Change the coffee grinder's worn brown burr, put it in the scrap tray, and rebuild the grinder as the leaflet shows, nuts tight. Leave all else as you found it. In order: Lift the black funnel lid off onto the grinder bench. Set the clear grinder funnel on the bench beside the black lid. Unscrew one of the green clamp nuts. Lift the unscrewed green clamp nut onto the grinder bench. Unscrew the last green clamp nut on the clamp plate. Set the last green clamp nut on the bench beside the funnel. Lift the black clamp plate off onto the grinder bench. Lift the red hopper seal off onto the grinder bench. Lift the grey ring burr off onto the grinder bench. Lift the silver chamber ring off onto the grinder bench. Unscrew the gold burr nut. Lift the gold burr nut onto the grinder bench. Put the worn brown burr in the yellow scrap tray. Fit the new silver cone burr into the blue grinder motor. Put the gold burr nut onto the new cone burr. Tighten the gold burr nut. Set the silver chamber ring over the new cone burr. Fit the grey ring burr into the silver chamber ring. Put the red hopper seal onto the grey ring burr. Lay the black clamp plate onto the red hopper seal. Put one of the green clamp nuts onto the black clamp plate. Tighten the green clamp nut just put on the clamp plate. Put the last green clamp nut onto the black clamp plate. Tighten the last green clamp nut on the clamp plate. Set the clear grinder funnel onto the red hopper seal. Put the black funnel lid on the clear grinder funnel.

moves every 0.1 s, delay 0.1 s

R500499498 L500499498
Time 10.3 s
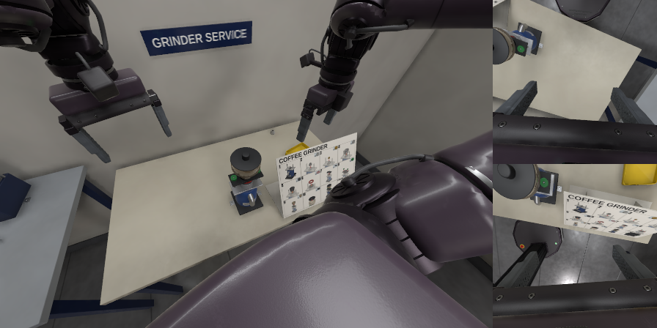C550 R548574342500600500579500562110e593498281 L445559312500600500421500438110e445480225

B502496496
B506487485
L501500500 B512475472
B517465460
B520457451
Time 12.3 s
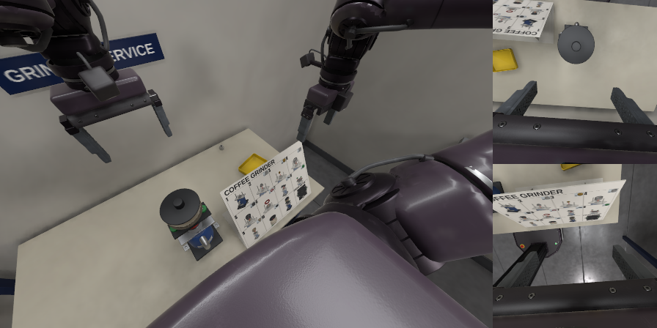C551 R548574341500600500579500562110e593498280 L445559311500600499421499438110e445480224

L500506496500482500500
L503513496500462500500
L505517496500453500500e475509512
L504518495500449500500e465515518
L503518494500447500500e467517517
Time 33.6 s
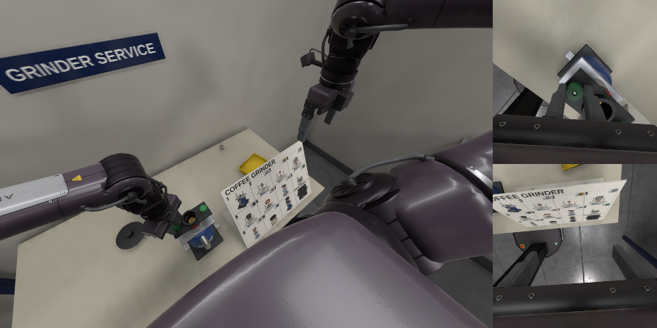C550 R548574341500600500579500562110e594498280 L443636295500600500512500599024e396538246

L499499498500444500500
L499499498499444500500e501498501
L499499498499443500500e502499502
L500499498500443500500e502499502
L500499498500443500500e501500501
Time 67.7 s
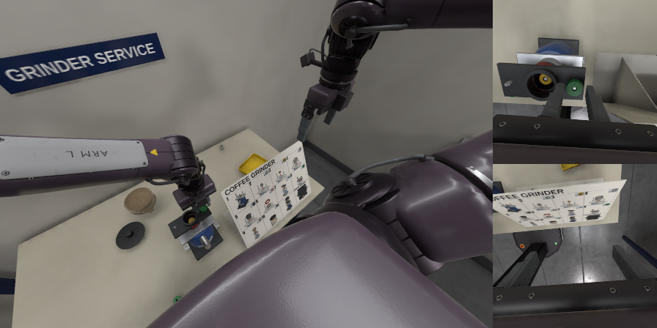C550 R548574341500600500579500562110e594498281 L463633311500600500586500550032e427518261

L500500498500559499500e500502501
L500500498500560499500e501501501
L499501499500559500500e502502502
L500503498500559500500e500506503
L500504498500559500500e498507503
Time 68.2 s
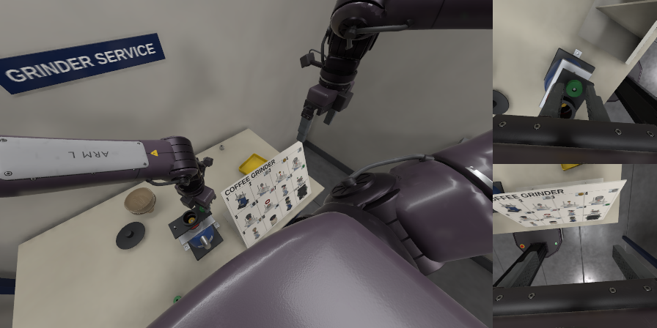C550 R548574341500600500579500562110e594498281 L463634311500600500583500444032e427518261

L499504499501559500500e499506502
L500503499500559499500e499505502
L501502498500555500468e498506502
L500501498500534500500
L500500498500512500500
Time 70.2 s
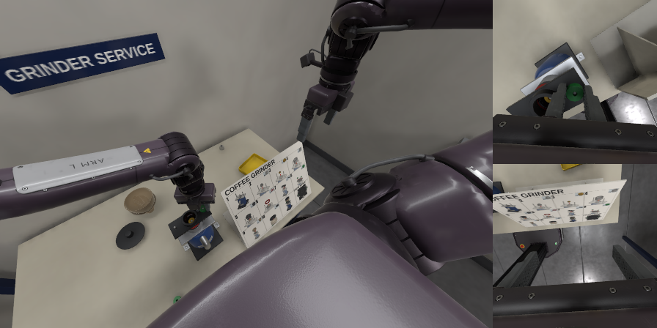C550 R548574341500600500579500562110e594498280 L463636311500600500599500514025e415538262

L500500497500441500500e502500501
L501500497500441500500e502500501
L501500498500441500500e503501502
L501500498500441500500e503500502
L501500498500441500500e503501502
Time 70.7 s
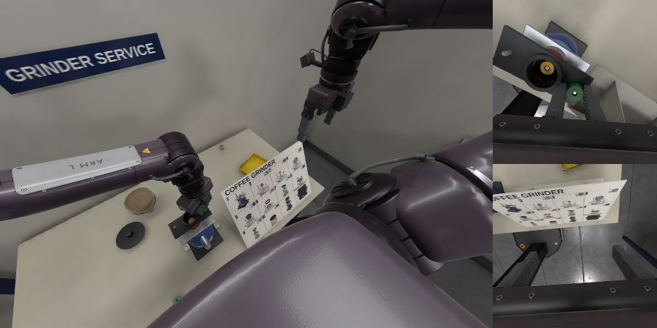C550 R548574341500600500579500562110e594498280 L463636311500600500531500595025e414539262

L501500498499441500500e503502502
L501500499499440500500e503501502
L501500499500440500500e504498502
L501500499500441500500e501502501
L501500499500441500500e501502501
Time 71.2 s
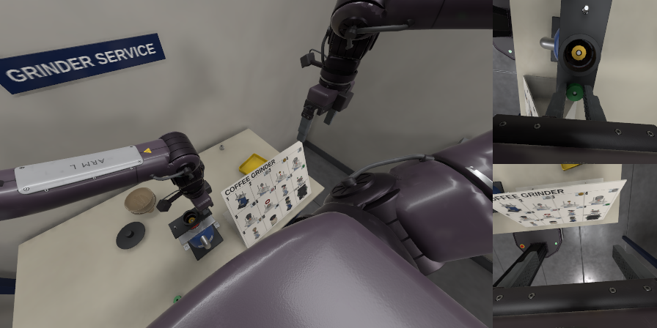C550 R548574342500600500579500562110e594498281 L463636312500600500427500568025e415538263

L501500499500445500515e501502501
L500500499500466500507
hold
hold
L500500500500500500500
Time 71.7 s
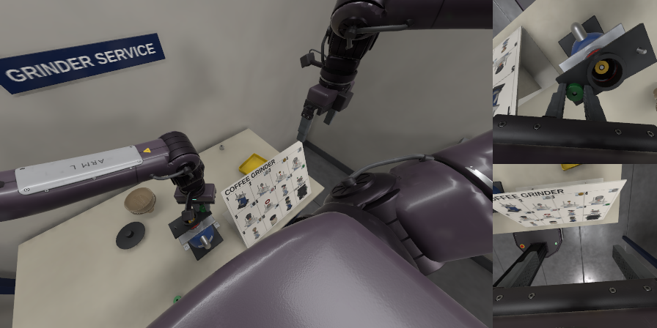C550 R548574342500600500579500562110e594498281 L463636311500600499400500500025e414539262

L500500499
L500499498500504500500
L500498498500525500500
L500497498501548500500e507484501
L501495498501557500500
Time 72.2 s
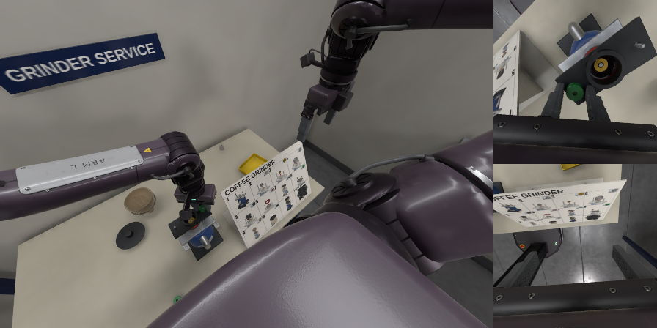C550 R548574341500600500579500562110e594498281 L463636311500600499401500516032e415538262

L500494498500559500500
L500494499500559500500e512479500
L499495499500559500500e513477499
L499496498500559500500e513480499
L500497498500559499500e513482499
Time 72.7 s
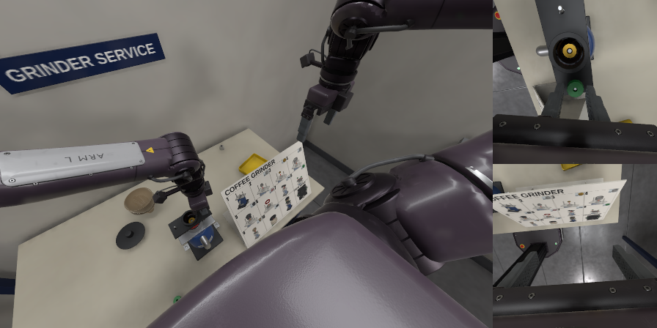C550 R548574341500600500579500562110e594498281 L463634311499600500470500595032e420527262

L500498498500559500500
L500499499500559500500
L500500499500559500500e512490500
L500499499500559500500e506497501
L500499498500559500500e500501501
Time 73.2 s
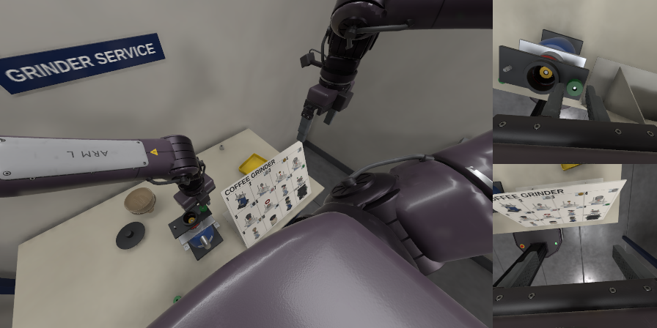C550 R548574341500600500579500562110e594498281 L463633311500600500573500568032e427518261

L499500498500559499500e500500500
L499500498500559499500e501500500
L500500498500559500500e500502501
L500502498500559500500e499505502
L500504499500559500500e499506503
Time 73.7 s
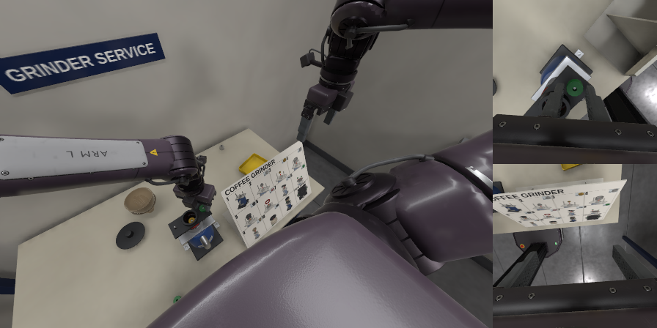C550 R548574341500600500579500562110e594498281 L463633311500600500593500464032e427518261

L500504500500559499500e500505503
L500504499500559499500e501503502
L500503498501559500500e501504502
L500502498501556500468e499505502
L500501499500534500500
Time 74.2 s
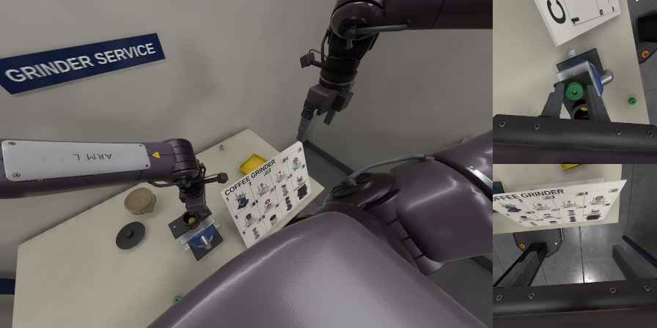C550 R548574341500600500579500562110e594498281 L463636311500600500508500400032e427520262

L499500499500512500500
hold
hold
hold
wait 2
L500499498500475500500
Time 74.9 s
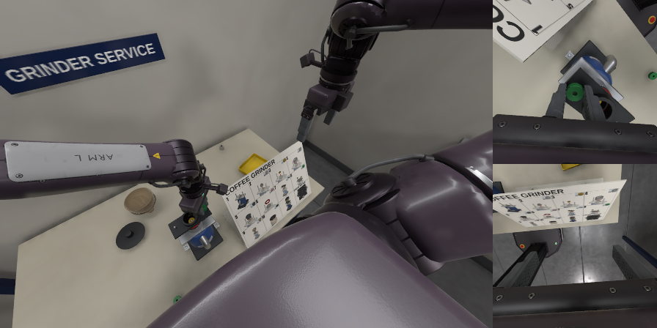C550 R548574341500600500579500562110e594498281 L463636311500600500477500403024e427520262

L500499498500450500500
L500499499500441500500
L500499499500441500500
L500499499500441500500
L500499499500441500500
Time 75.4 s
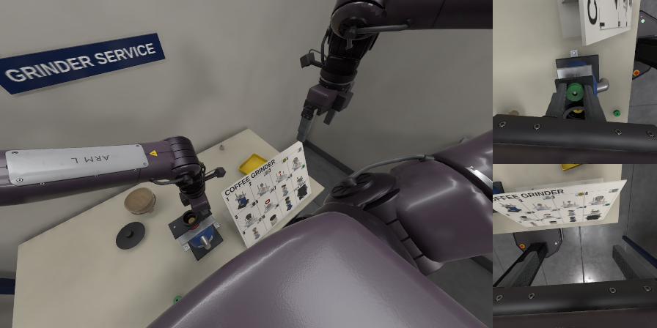C550 R548574341500600500579500562110e594498281 L463636311500600500555500417024e421528262

L500499499500441500500
L500499498500441500500
L499499498500441500500
L499499498500441500500e497509500
L500499498500441500500e501502501
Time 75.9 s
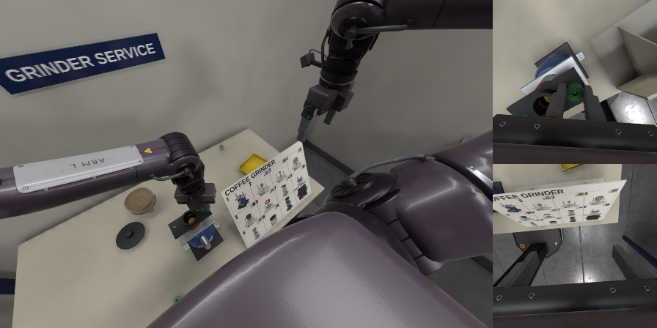C551 R548574341500600500579500562110e594498280 L463636311500600500599500514024e415538262

L500499498500441500500e502499501
L500499498500441500500e502499501
L500499498500441501500e501502501
L500499498500441501500e503501502
L500499498500441500500e501502501
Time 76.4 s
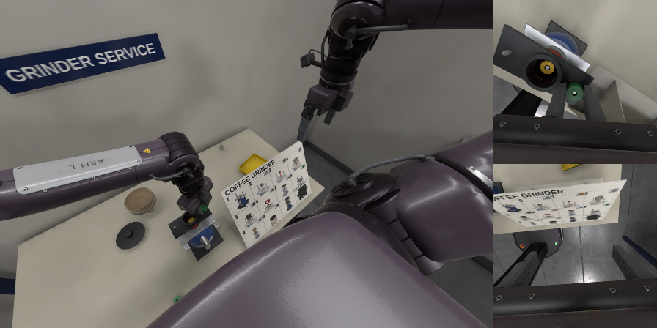C550 R548574341500600500579500562110e594498281 L463636311500600500531500595024e414539262

L500499499500440500500e502499501
L500499499500440500500e504498502
L500499499500441500500e501502501
L500499499500441500500e502500501
L500499499500441500500e502500501
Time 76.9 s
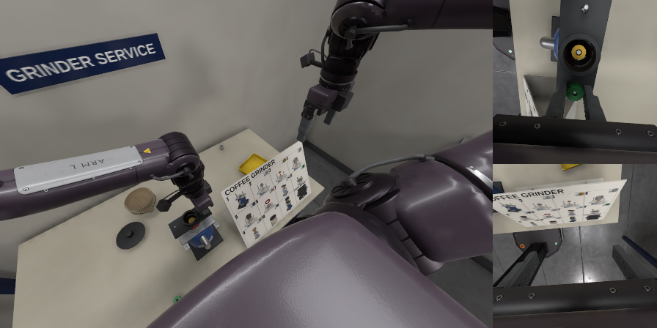C550 R548574341500600500579500562110e594498281 L463636312500600500427500569024e414539262

L500498499500445500500e502498501
L500494498500466500500
L501488498500488500500
L500486498
L500487498
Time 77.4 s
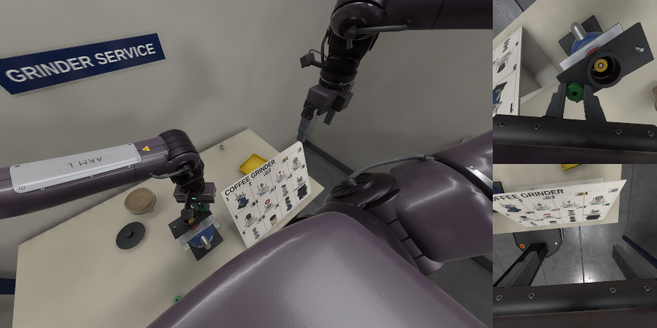C550 R548574341500600500579500562110e594498281 L463633311500600500400500500024e415537262

L500492499
L500497499
hold
hold
L487494499500508500500
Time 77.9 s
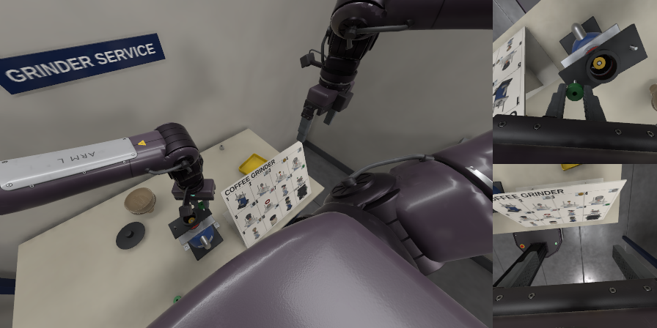C550 R548574341500600500579500562110e594498281 L463630311500600499400500500024e415536262

L472490499500518500500e488486488
L458495498500527499500e484484484
L449504497500534500500
L447516496500536500500
L449526496500537500500
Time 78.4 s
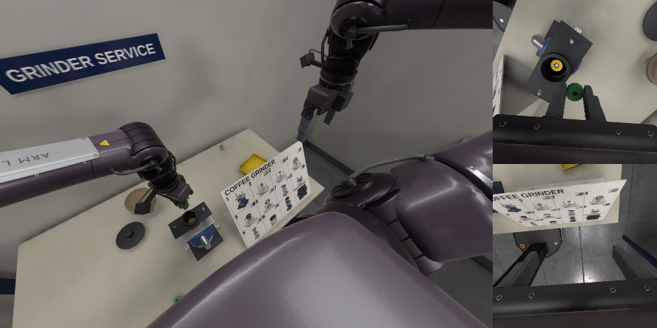C550 R548574341500600500579500562110e594498281 L443630311500600499410500544024e407530255

L454534498501538500500
L459539500501538500500
L462543500501538500500e494526502
L465545499501538500500e490537499
L467549498501538500500e493545499
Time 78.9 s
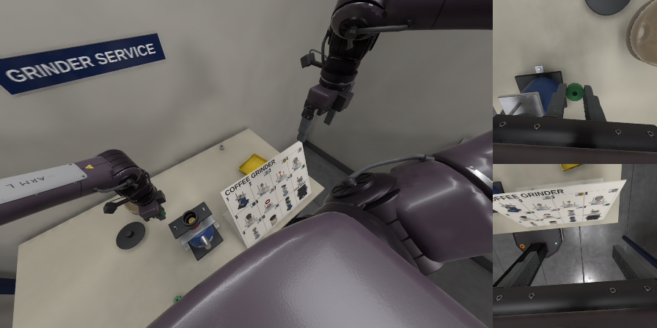C550 R548574342500600500579500562110e594498281 L420651311500600499461501592024e402537252

L470552498501537501500e497547501
L475552498501536501500e503545503
L482548498501534500500e508539504
L491539498501527500500e509534503
L497528499501517501500
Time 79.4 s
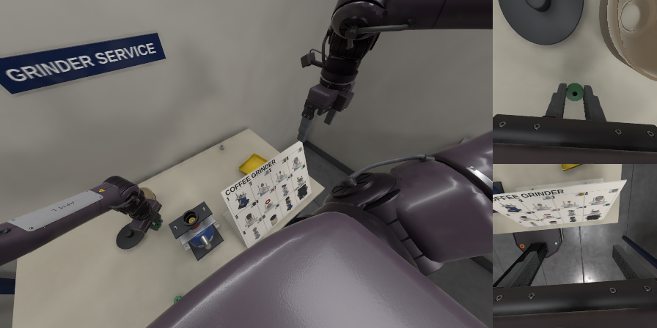C550 R549574341500600500579500562110e595498281 L407678310500600499527500596024e401560252

L500519499500508501500
L500513499
L500506499
L500502498
hold
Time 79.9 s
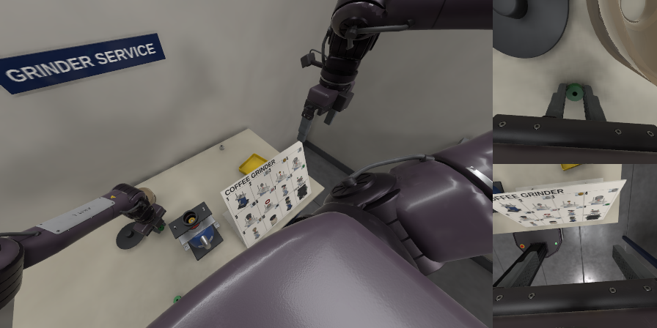C550 R548574341500600500579500562110e594498281 L406686311499600500537500593024e405568253

hold
L500501498500500500518
hold
hold
hold
hold
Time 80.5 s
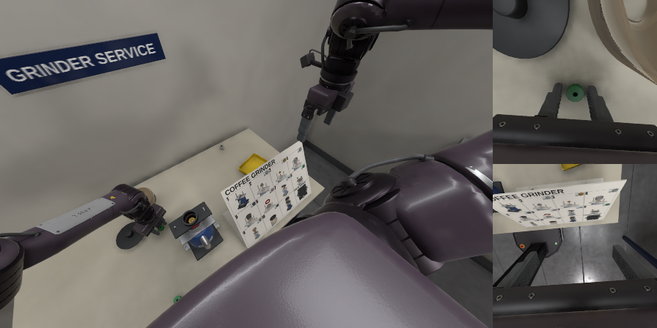C550 R548574342500600500579500562110e594498281 L406687311500600500537500593042e405568253

hold
L500492499500504500500
L500479498500510500500
L501464498500519500500e488476494
L503451498500530499500e485470491
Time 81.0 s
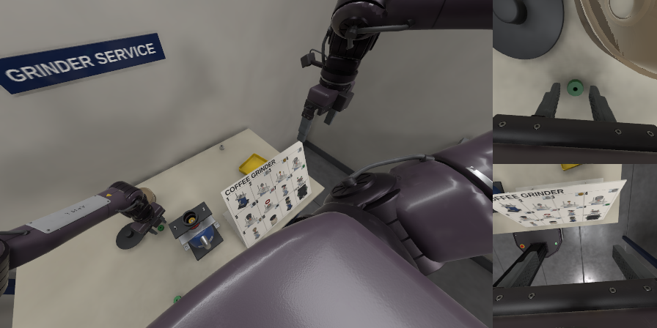C550 R548574341500600500579500562110e594498280 L406681310499600500547501588042e403565253

L506444497500537499536
L511444497500540500500
L516445497500540500500
L520446497499540500500
L525449496499539500500
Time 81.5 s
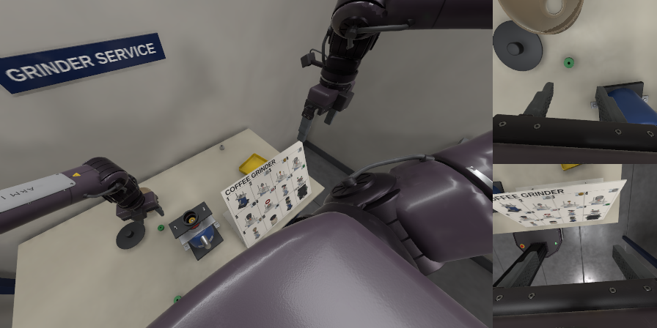C550 R549574341500600500579500562110e594498281 L412651310500600501593500536069e397543248

L531452494500539499500
L539459492500540499500
L546469491499540500500e520470506
L550481491499539500500e523477511
L550494491500537500500e522488514
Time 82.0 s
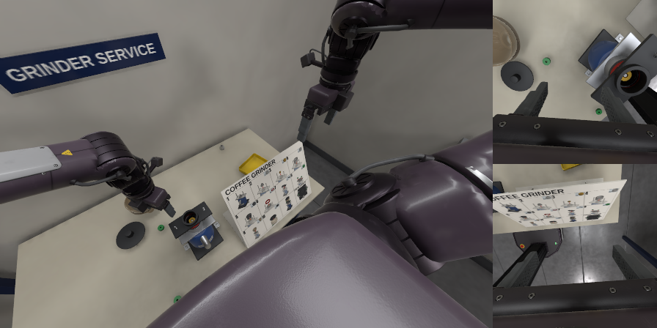C550 R548574342500600500579500562110e594498281 L432629307500600500592500462078e403523248

L543503492500531499500e520495514
L533506493500524499500e517499513
L522506494500516500500
L515505495500510499500
L508503497500505499500
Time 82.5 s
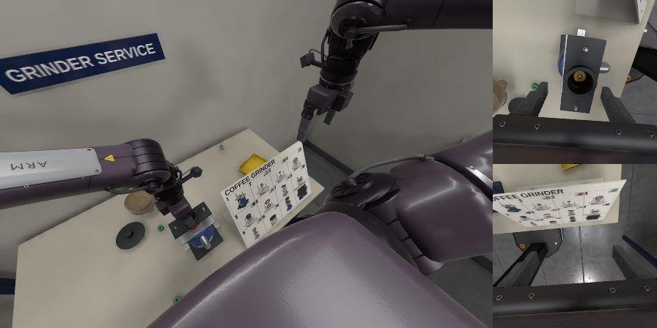C550 R548574341500600500579500562110e594498281 L451631304500600500564500424078e413519254

L503500498500502500500
hold
hold
hold
L499507498
L499515498
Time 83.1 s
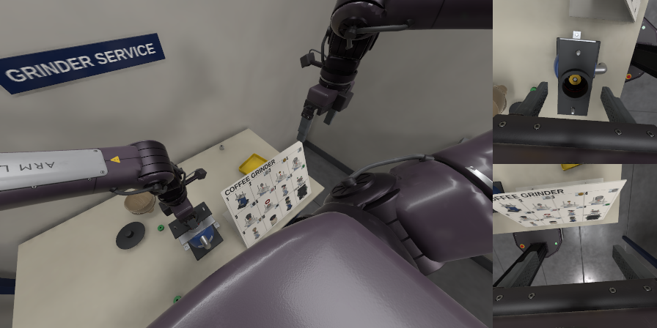C550 R548574341500600500579500562110e594498281 L452632303500600500562500421078e414519255

L500518498
L500515498500500500460
L500509499501500500460
L500502499501500500460
L500499498
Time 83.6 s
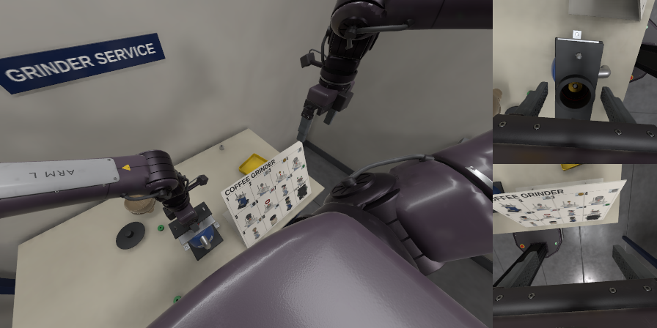C550 R548574341500600500579500562110e594498281 L452639303500600500562500421078e414524257

L500499498500500500460
L500499499500500500460
L500498499500500500490
L499492499500500500490
L499484498500500500490
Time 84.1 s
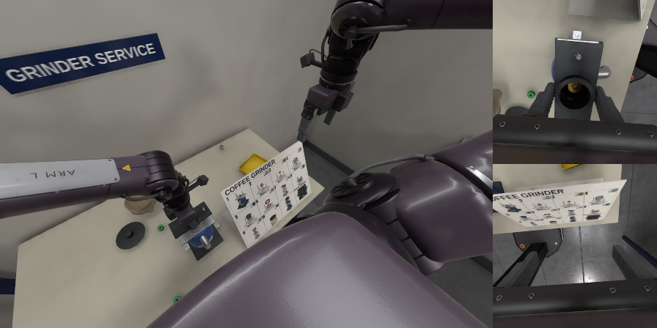C550 R548574341500600500579500562110e594498281 L452639303500600500562500421057e414524257

L500480498
L501481499
L501488499
hold
hold
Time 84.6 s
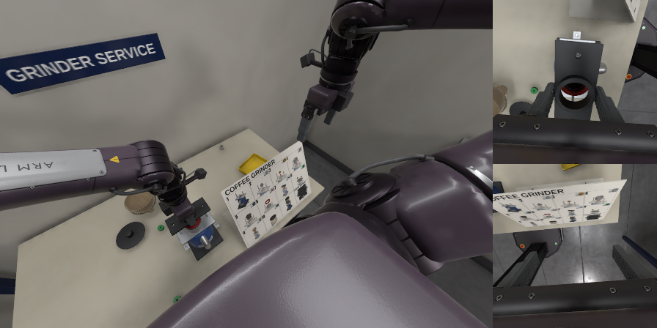C550 R548574341500600500579500562110e594498281 L453631303500600500562500421057e413519255

L499499499
hold
hold
L500499498
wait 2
L489494491
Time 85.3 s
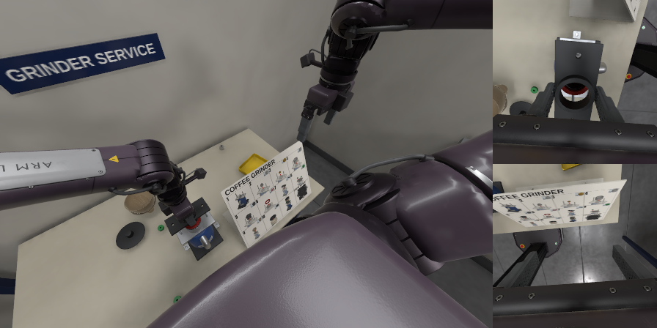C550 R548574341500600500579500562110e594498281 L452631303500600500562500421057e413519254

L476489481
L464488472
L455489466
L451496463
L452505463e468508460
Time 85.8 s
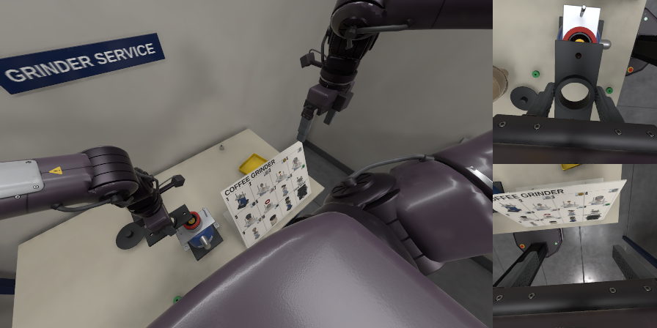C550 R548574341500600500579500562110e594498281 L438626293500600500562500421057e402515241

L454515465e464524460
L457524467e465537461
L460532470e468547462
L463538472e475548465
L467543475e483547470
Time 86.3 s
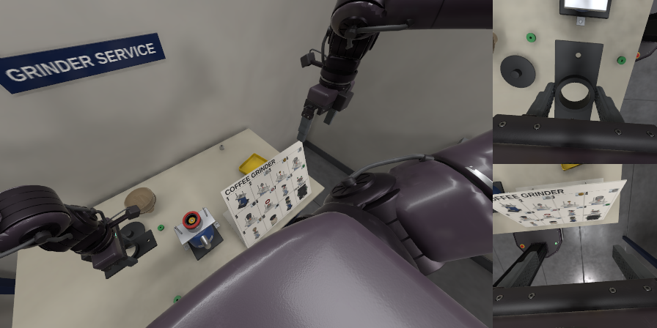C550 R548574342500600500579500562110e594498281 L414636275501600500562500421057e384529218

L472547478e489545475
L476551480e493542482
L479554483e498534490
L483556486e500529497
L486553489e502532498
